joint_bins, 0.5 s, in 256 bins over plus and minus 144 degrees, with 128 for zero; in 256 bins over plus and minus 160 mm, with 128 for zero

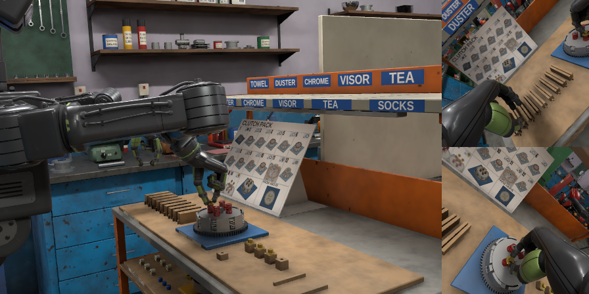R joints 96 24 -102 107 55 -77 92, 502 -32 106, 0 0 -100, 100 -2 0, 3, tips 11 33 124, 17 57 125, 7 45 63, -10 43 56, -22 42 51. L joints 94 76 -86 122 76 -65 35, 448 284 171, -2 -1 -100, -97 25 2, 21, tips 15 -29 125, 24 -65 126, 6 -64 125, -10 -41 66, -21 -39 59. Torso joints 430. Base. Camera -30 -1052 398, 48 87 -14, 87 -49 -5

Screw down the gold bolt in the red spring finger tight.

128 129 128 128 128 129 126 15 129 129 128 128 129 128 128 128 128 128 128 128 128 128 128 128 128 128 128 128 128 128 56 128 128 128 128 128 128 128 128 128 128 128 128 128 128 128 128 128 128 128
